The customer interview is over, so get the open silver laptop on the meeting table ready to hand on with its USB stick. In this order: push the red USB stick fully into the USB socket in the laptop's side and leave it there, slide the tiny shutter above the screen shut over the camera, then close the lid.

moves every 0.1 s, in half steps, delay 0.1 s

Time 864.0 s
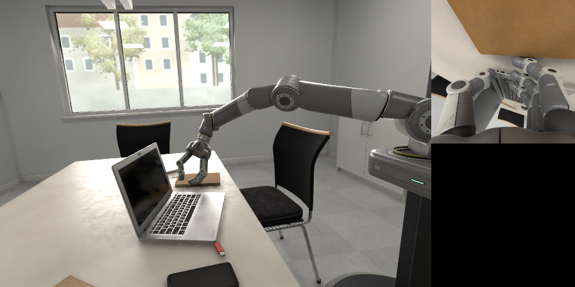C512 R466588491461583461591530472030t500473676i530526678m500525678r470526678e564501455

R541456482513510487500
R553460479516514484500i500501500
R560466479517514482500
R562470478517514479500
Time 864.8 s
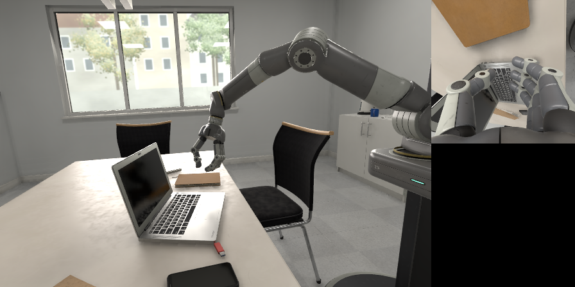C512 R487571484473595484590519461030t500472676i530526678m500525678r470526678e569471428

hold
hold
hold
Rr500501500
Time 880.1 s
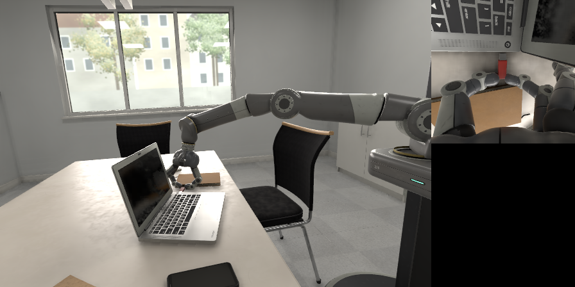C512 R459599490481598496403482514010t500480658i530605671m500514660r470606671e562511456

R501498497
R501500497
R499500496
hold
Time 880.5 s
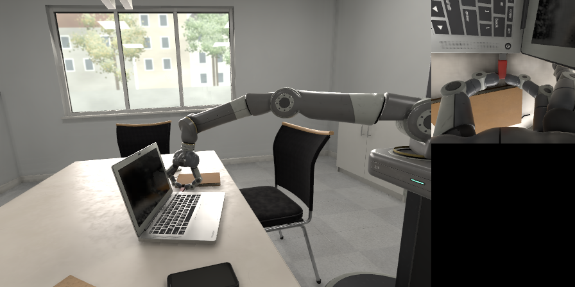C512 R459599490481598495403482514010t500480658i530605671m500514660r470606671e562510456

R499498496
hold
R498500494
hold
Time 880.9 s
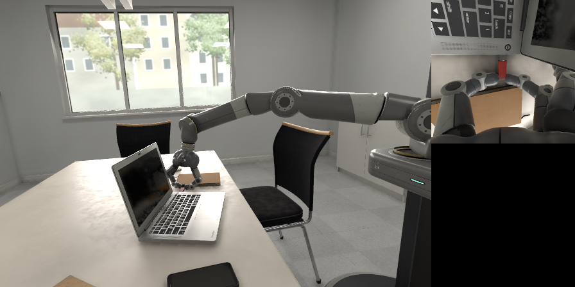C512 R459598489481598496403481514010t500480658i530605671m500514660r470606671e562510456

R499500496
hold
hold
hold
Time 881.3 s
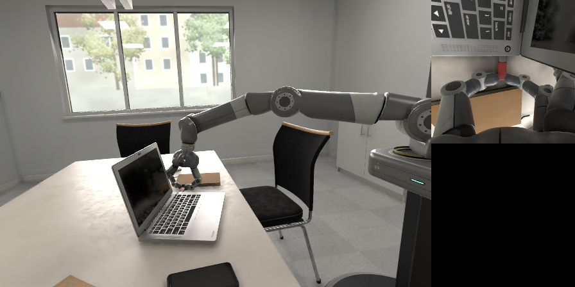C512 R459599489481598495403482514010t500480658i530605671m500513659r470606671e562510455

R500500500
R499500503
R500500507
R501500509
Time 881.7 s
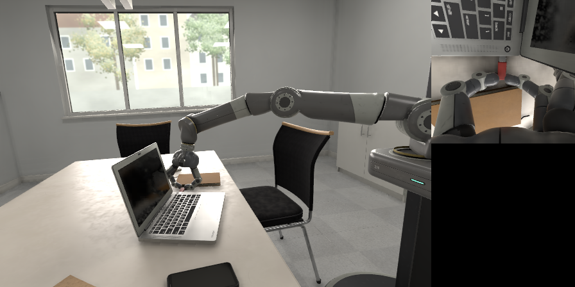C512 R459599489481598495403482514010t500480658i530605671m500513659r470606671e562510455

R503502508
R501504504
R501506502
hold
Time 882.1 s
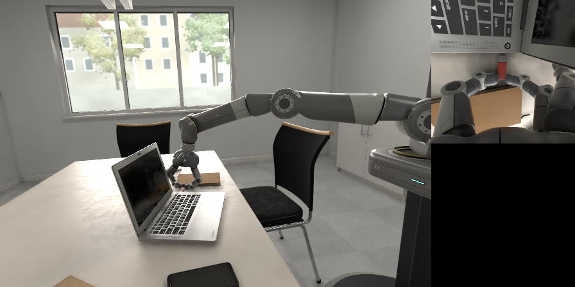C512 R459599490481598496403481514010t500480658i530605671m500513659r470606671e562511456

R500498500
hold
R500500500
hold
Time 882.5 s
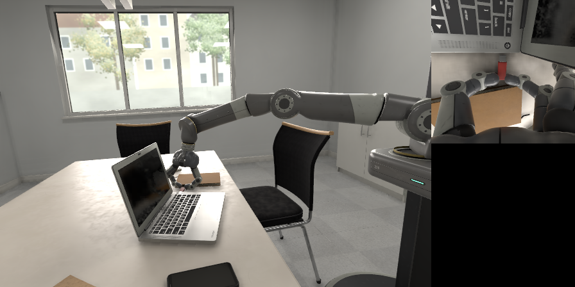C512 R459599490481598496403482514010t500480658i530605671m500513659r470606671e562511456

hold
R500500500
Rm500498499
R501498502t500501500m500499500
Rt500498500m500501500
Rt500497500m500503500
Rt500495500m500505500
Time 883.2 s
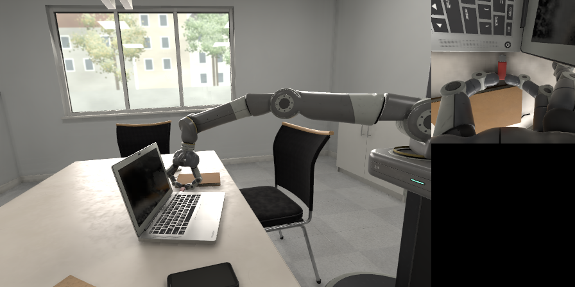C512 R459598490481598496403482514011t500480658i530605671m500513659r470606671e562511456

Rt500495500i500509495m500509500r500508494
Rt500497500i500512492r500513491
Ri500513491r500514490
Ri500511491r500510492
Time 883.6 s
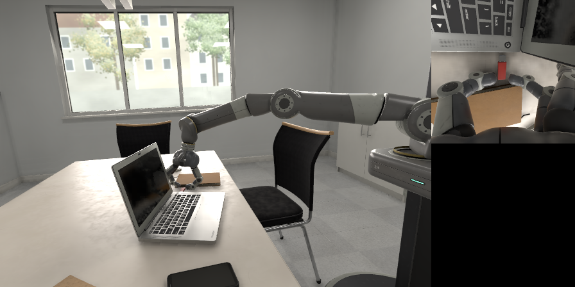C512 R459598490481598495403482514023t500475658i530614665m500522659r470615665e562511456

R500500500499500498500i500508494r500507494
R500502500499500496500
R502504499500500493500i500503498r500503498
R502504499r500502499
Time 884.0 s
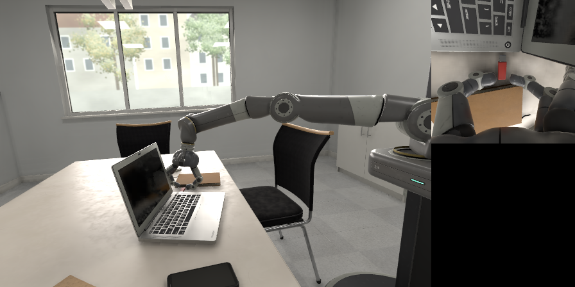C512 R459599490483598495402484514025t500475658i530624658m500523660r470623658e561514456

R500504500m500500501
R500504500
R500506500
R500508500
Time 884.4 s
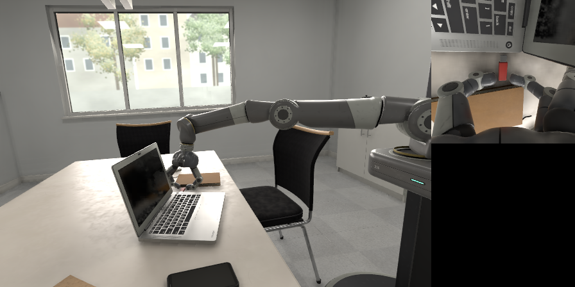C512 R460599490484599495402485514025t500475658i530625657m500523660r470625657e561520455

hold
R500500500
hold
hold
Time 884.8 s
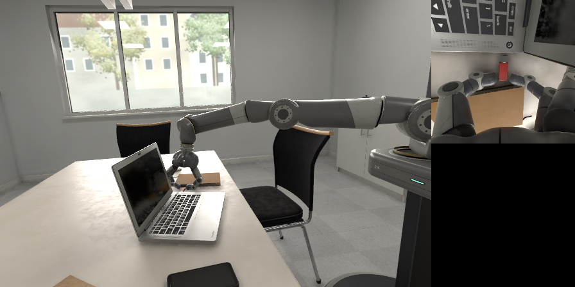C512 R460599490485599495402485514024t500475657i530624657m500523660r470625657e561520455

Rt500499501
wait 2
Rt500504501m500495500
R499502498
Rt500504500m500494499
Rt500504500m500494500
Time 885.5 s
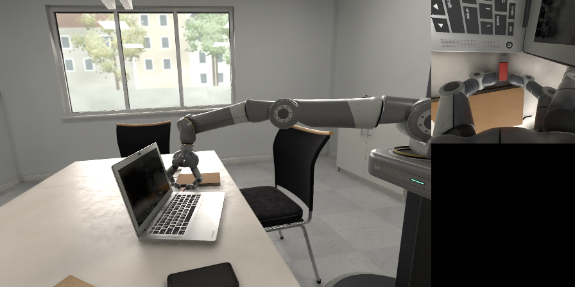C512 R460599490484599495402485514021t500476658i530624657m500521661r470625657e561519455

Rm500495500
Rt500503500m500495500
Rt500499500m500499499
Rt500500499i500498502m500496498r500498502
Ri500494505r500494505
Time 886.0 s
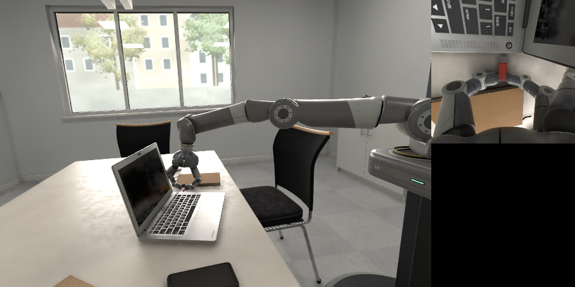C512 R460599490484599495402485514011t500481658i530624657m500515661r470625657e561519455

R500502500t500502499i500493506m500495498r500492506
Ri500493506r500493506
Ri500493505m500497499r500492506
Rr500492506
